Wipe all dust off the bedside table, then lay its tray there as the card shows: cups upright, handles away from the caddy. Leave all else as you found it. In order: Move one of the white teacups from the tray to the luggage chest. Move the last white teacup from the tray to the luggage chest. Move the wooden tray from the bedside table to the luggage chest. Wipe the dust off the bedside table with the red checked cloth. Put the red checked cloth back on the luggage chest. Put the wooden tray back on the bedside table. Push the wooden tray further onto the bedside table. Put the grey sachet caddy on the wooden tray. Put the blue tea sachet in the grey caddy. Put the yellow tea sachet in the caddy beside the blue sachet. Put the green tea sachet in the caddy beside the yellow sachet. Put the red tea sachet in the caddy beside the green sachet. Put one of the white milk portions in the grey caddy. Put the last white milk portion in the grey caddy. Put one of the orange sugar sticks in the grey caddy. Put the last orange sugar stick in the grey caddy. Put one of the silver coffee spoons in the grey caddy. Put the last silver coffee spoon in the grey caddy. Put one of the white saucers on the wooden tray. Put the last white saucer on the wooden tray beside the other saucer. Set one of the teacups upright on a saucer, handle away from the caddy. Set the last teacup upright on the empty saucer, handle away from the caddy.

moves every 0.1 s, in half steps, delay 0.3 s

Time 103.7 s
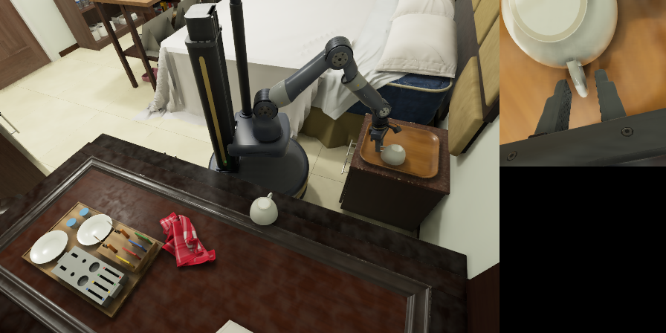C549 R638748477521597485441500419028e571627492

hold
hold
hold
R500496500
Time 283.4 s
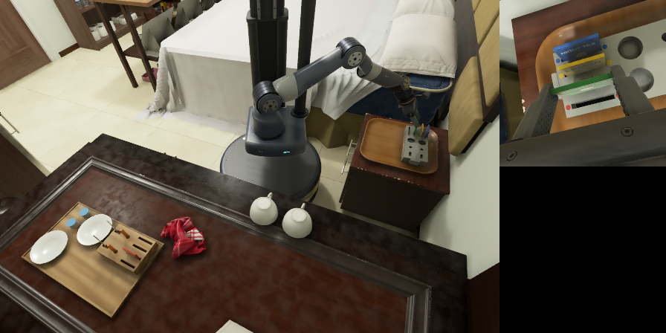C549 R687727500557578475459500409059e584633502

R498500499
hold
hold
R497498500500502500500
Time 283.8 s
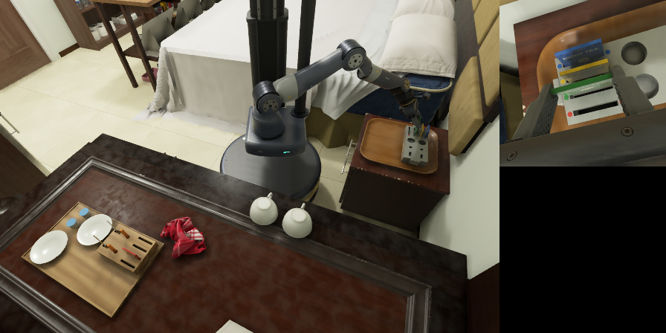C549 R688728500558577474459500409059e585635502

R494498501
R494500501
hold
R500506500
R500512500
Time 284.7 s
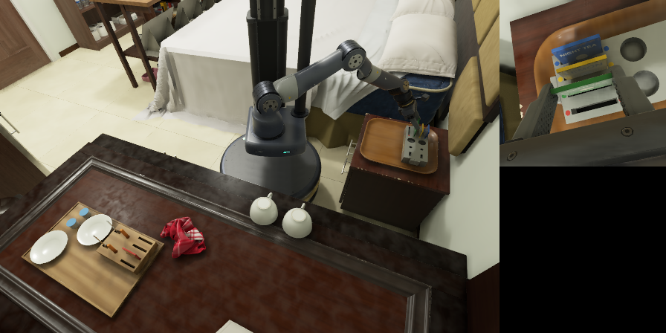C549 R688730500558577474458500409059e586636502

R501510498502500504500
R501522498504498508500
R500526497504498508500
R501522498504498508500
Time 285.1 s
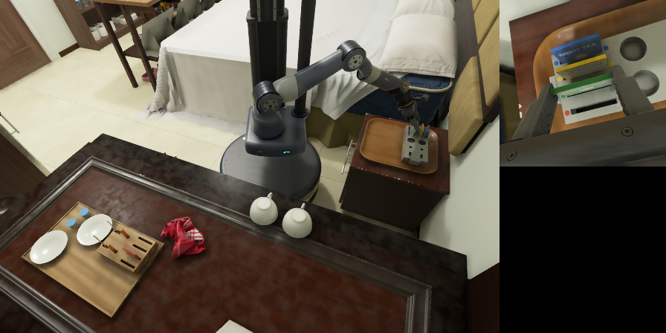C549 R688730500557578474458500409059e586636502

R501516498
R500506500502500501515
R499500502500500500513
R497502500
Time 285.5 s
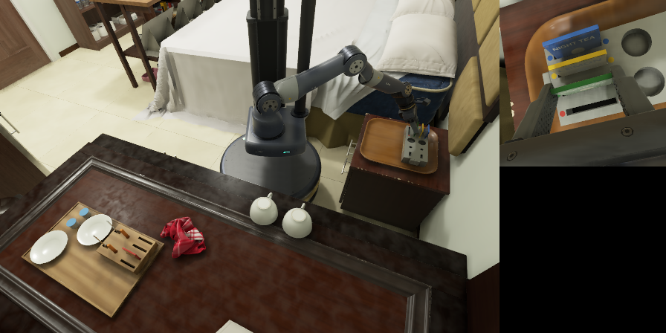C549 R688736499553582476459500409059e587641501

R498502499
hold
hold
hold
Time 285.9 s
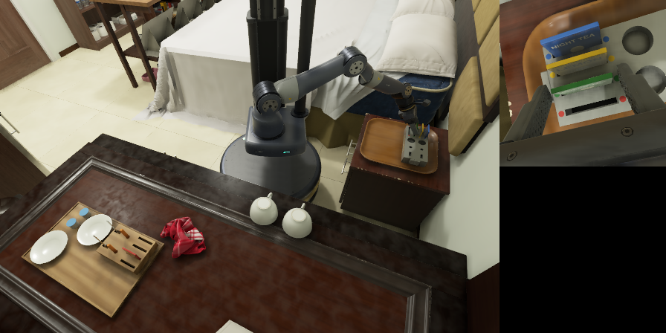C549 R688737500552582476459500409072e588642501

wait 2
R498480499
R497460498
R485442486500504500500
R468438469500506500500
R443446442500510500500
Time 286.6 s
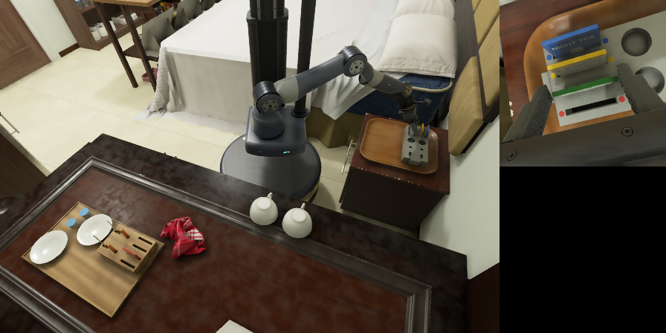C549 R688734499552582476459500409072e588641501

R420460417500514500500
R406468405500518500500
R405470404500518500500
R404470405500518500500
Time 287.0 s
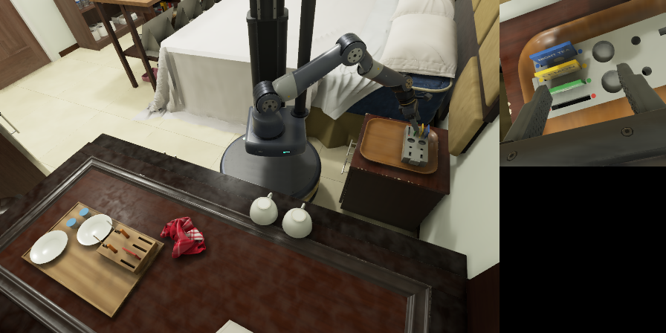C549 R679723490551582473454500411072e583627498

R402470407500518500500
R397470408500518500500
R396470409499518502500
R396472412499518502500
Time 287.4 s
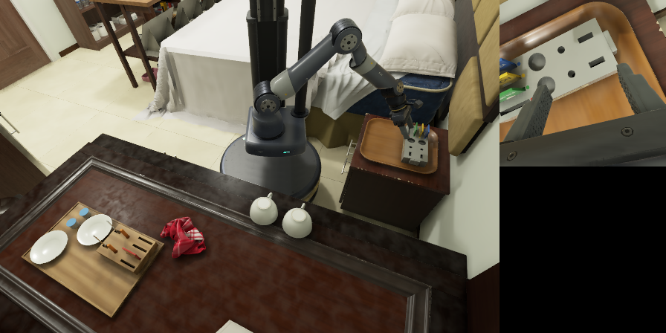C549 R659717470548582467443500418072e573610489

R398472413500518500500
R398474413500518500500
R395472414499518502500
R392472417499518502500
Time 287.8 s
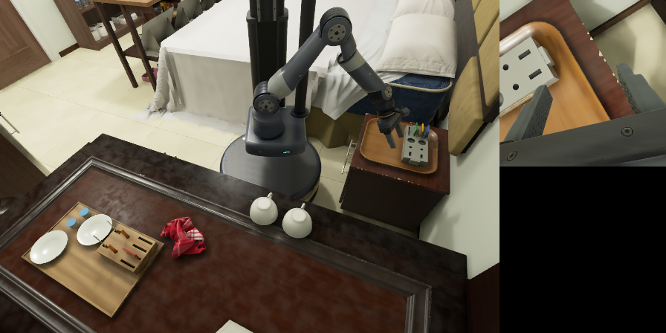C549 R637710450543582461433500426072e560598480

R388470419500520500500
R388472423500520500500
R385472424499518502504
R385470427499518502500
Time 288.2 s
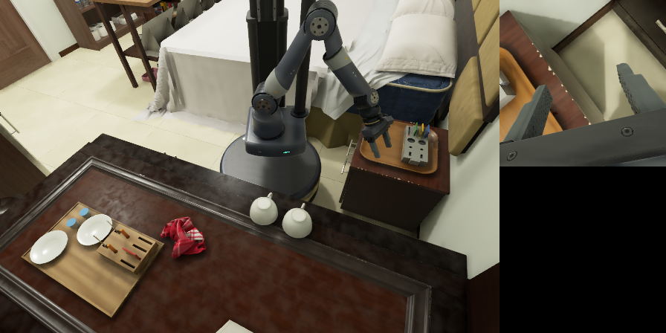C549 R614705431538582456424500435072e546589473

R388468429500520500500
R389470432500520500500
R384472431499518502500
R379474432499518502500
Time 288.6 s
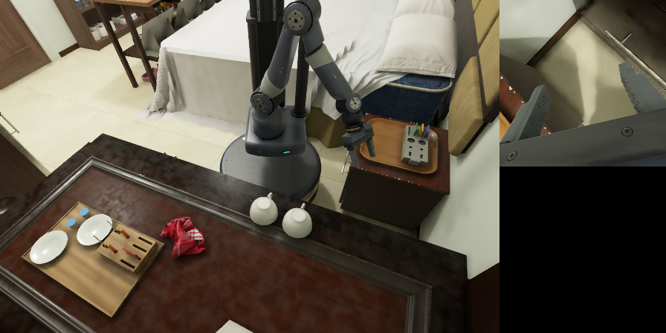C549 R590698415531582452416500446076e530583470

R376474432499520502500
R376476432499520502500
R376476432500518500500
R375478434500518500500
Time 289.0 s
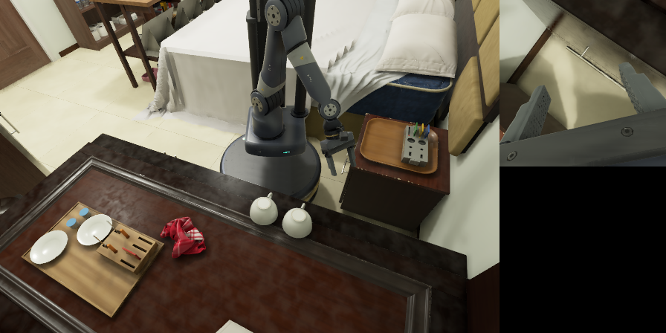C549 R561692399524582447409500460076e514579471

R374480435499520502500
R371480439500520503500
R373480443500518503500
R373482443499518502500
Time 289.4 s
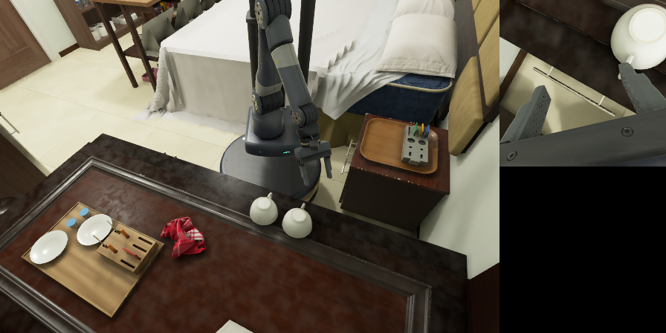C549 R539689387518582445404501471076e508578472

R370486440499520502500
R369490445500520500500
R366490449500518500500
R363494453499518502500
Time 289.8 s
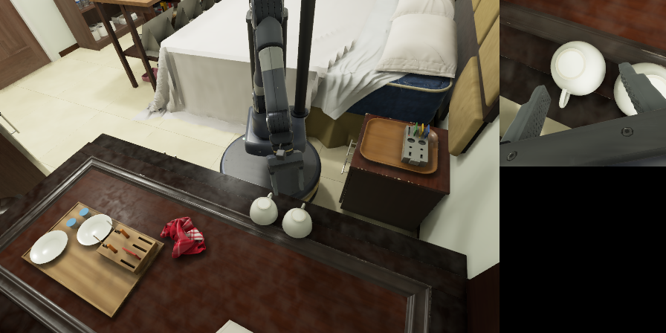C549 R512685374509582444401500484076e503578469

R363500453499520502500
R366502455499520502500
R368502459499518502500
R369502462499518502500
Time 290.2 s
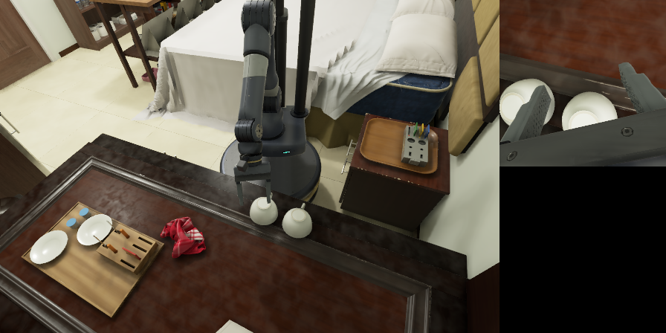C549 R483683363502582443400501498076e497580461

R363504463500518500500
R362506464500518500500
R362506467499518502500
R368508469500518503500
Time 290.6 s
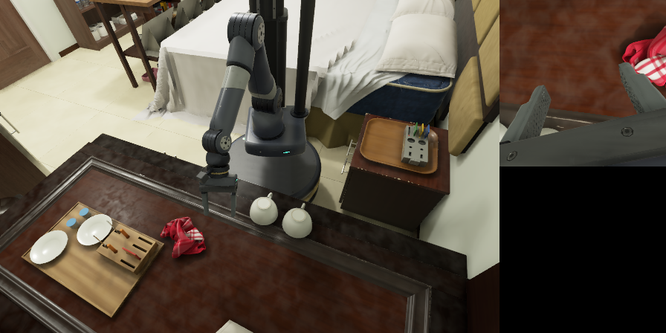C549 R455684354494582443401500512076e487585451

R370510470502518501500
R368512473500518500500
R365514477499518502500
R366518479499518502500
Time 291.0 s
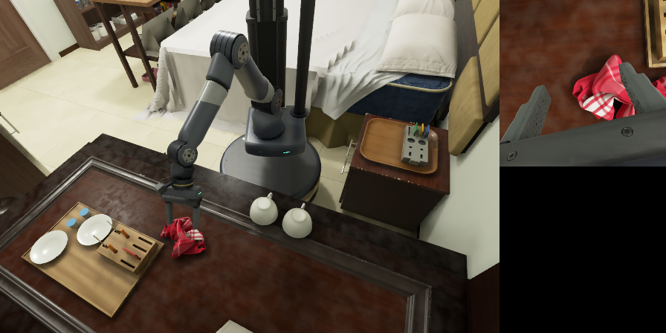C549 R426686347486582445403500524076e474593442

R373520483499518502500
R395528486499514502500
R423536490499510502500
R459538492499506502500
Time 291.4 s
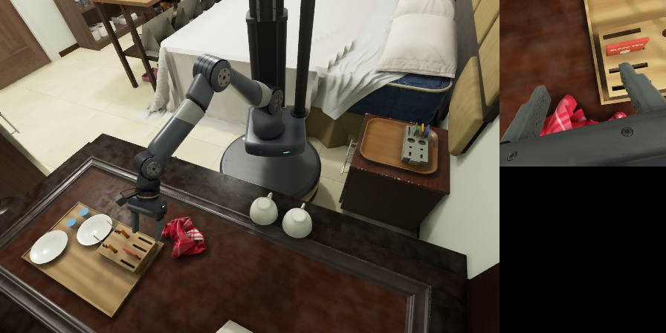C549 R397690342479582447407500537076e460606434

R486536495
R500520497
R503506500
hold
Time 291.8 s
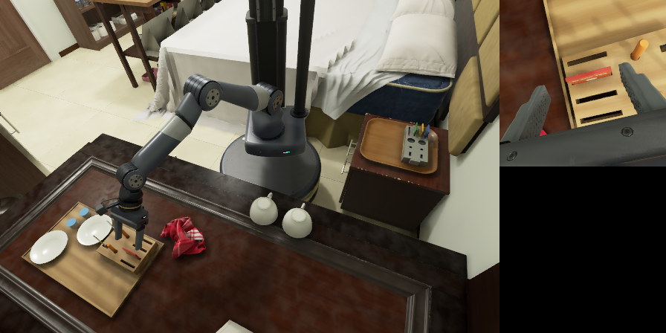C549 R382698340476582449410500543076e450619429

hold
hold
hold
hold
R503496502
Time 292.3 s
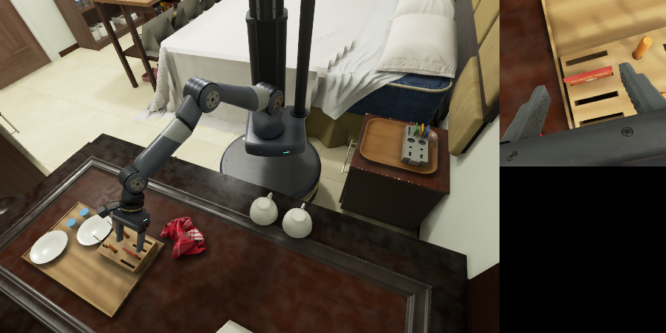C549 R383700339475582448410500543076e450620428

hold
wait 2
R494508495
R484520488500502500500
R482532487
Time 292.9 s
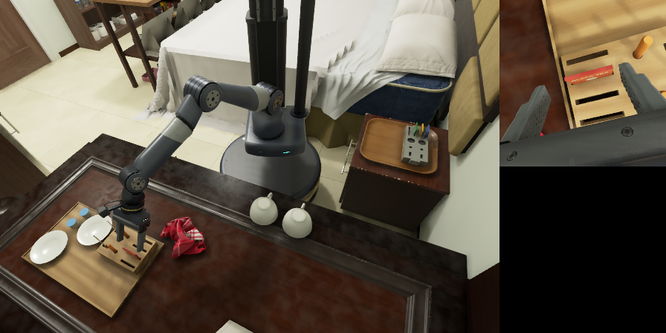C549 R383699340475582448410500543076e450620429

R487534490
R495532496
R500526500
R503516500
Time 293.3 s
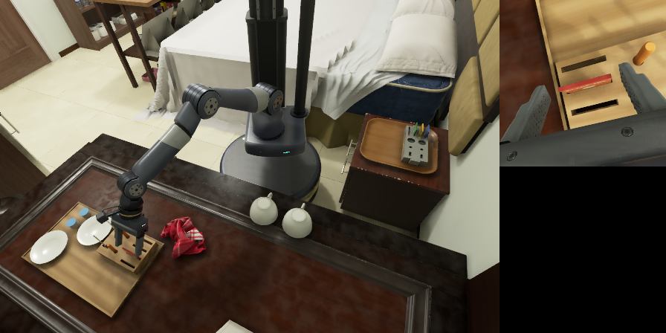C549 R380705337475582449410500544076e448625426

R503508500498500499479
R502502501
hold
hold
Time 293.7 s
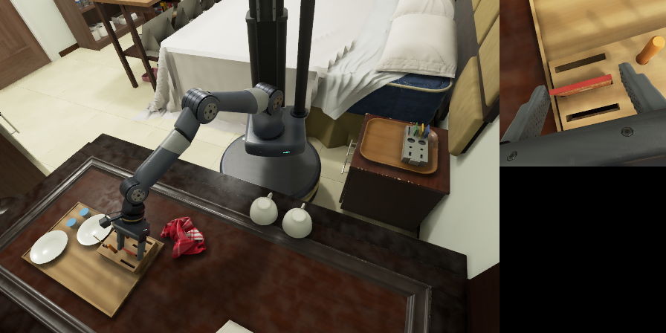C549 R380709337475582449410500544076e447629425

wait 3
R502482501
R500466503
R502450504
R504444505
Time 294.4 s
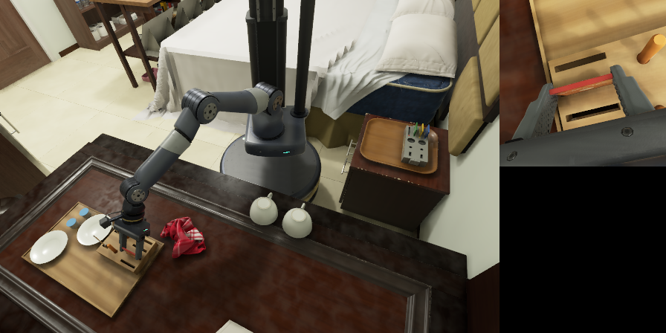C549 R380710337475582448410501544059e446629425

R505450506
R504462505
R502480504
hold
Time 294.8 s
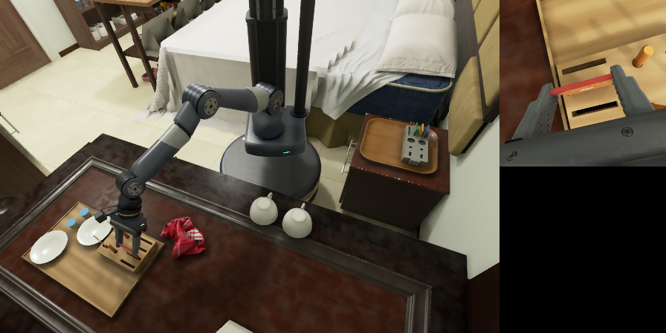C549 R380701337475582448410501544059e448624427

hold
R516492502499498502500
R536484505499496502500
R558474509500492500500
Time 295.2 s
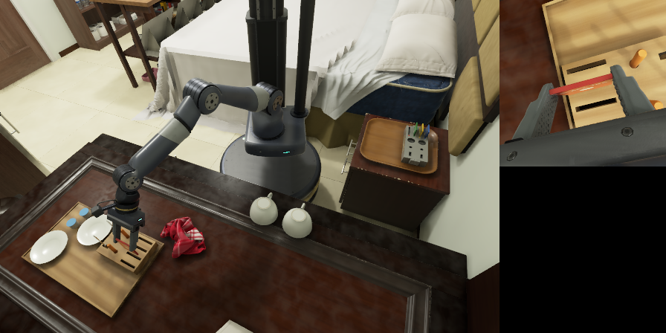C549 R380696338475582448410501544059e449622428

R575468514501490498500
R598460516501488498500
R611456518500484500500
R623454522500482500500
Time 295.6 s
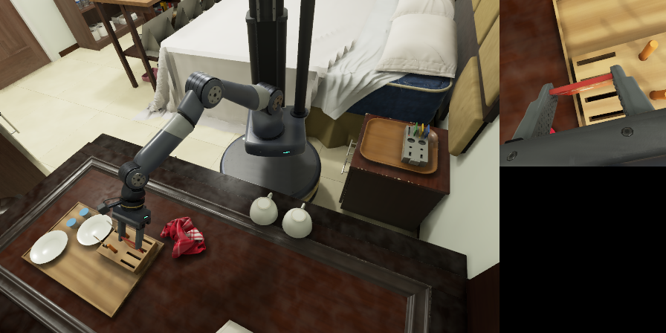C549 R387693339477582447409500541059e453615430

R625458526501484498500
R628460529501484498500
R629462531500482500500
R629466531500482500500
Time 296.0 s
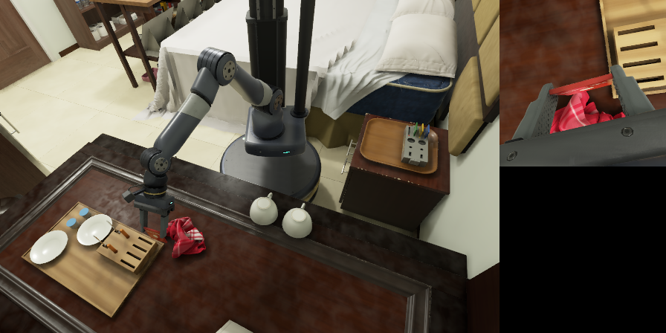C549 R410685343482582445405500531059e466600437

R632470531501482498500
R630474537501482498500
R626476542501480498500
R627480547501480498500
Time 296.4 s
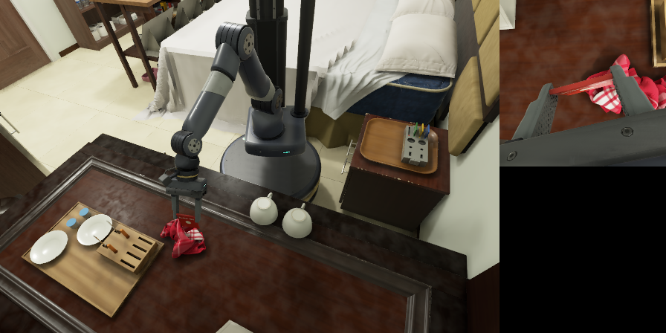C549 R442676351490581443402500517059e484586451

R628488549501480498500
R630492547500482500500
R626494545500482500500
R628496546501480498500
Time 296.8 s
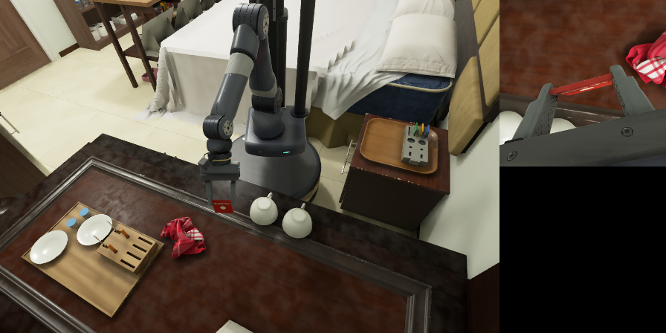C549 R465672359497582442400500505059e492581461

R627498547501480498500
R626502549501482498500
R624504551501482498500
R626508555501480498500
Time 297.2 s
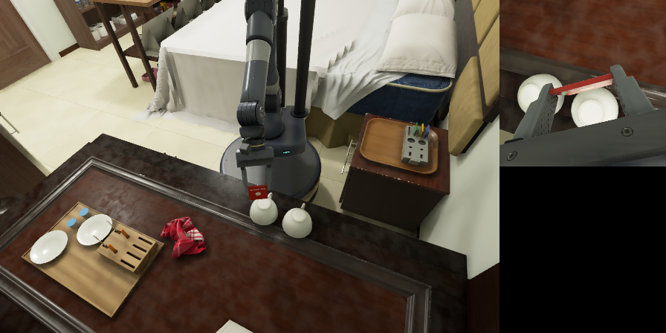C549 R493671369504582443400500492059e500577474

R622510557501480498500
R622514557500480497500
R622518557500482497500
R623520562501482498500
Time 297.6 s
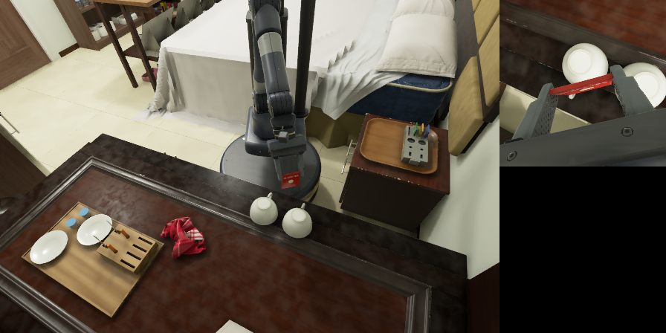C549 R523672383513582444403499477059e502577485

R618518566501480498500
R615518566501480498500
R614520568501482498500
R613524569501482498500
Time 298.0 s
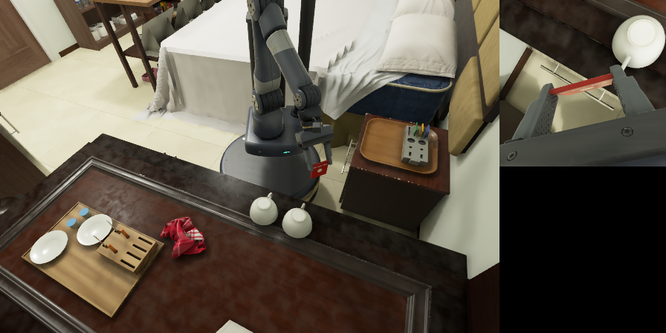C549 R546675394519582446406500466059e502577485

R614528571501480498500
R614532571501480498500
R615534573501482498500
R609534574501482498500
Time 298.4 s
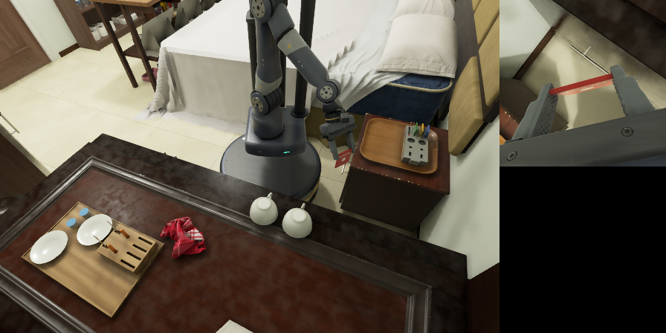C549 R570680409527582449412500453059e506577482

R608532576501482498500
R607534580500482500500
R605536584500482500500
R603536582501482498500
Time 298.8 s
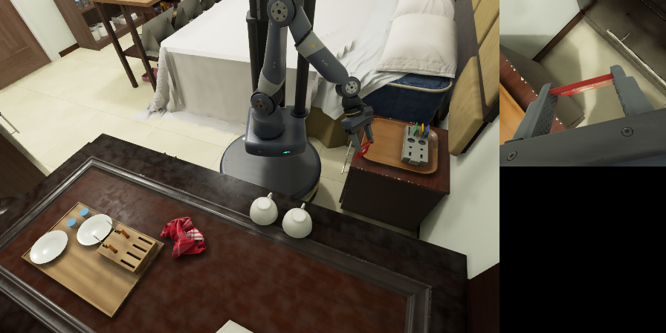C549 R594687425533582453419500441059e520579478

R606536582501482498500
R605536584501482498500
R602536584501482498500
R599536584501482498500
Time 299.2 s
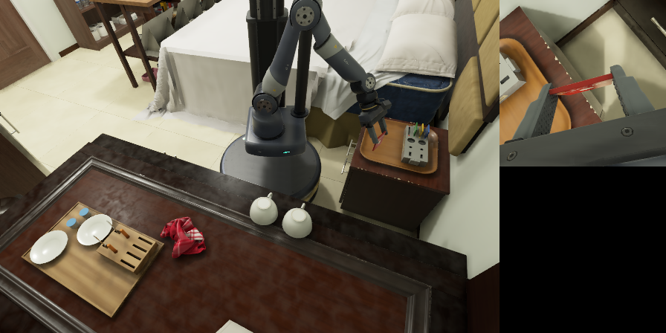C549 R616694443539582458427499431059e537584479

R600538587501482498500
R598536589500482497500
R596536589498482499500
R592536591500482500500
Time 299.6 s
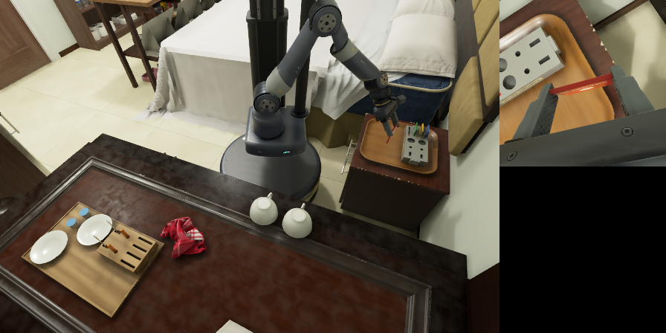C549 R640703464545582465438500422059e557595487

R590538590501484498500
R588536589501484498500
R584538585501484498500
R567540570501486498500
